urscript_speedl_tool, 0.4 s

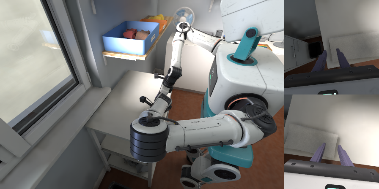R 80 667 690, -35 93 12, 31 -1 95, 50. L -8 668 471, -34 93 14, 39 0 92, 40. Base. Camera 1545, -2 66 75, 100 2 0

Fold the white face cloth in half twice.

speedl(in_tool([0.012, -0.005, -0.004, 0.00, 0.00, 0.00]), a=5) # right
rq_move(154) # right
speedl(in_tool([0.010, -0.001, -0.005, 0.01, 0.01, 0.00]), a=5) # left
rq_move(175) # left
set_base([0.000, 0.000, 0.000])
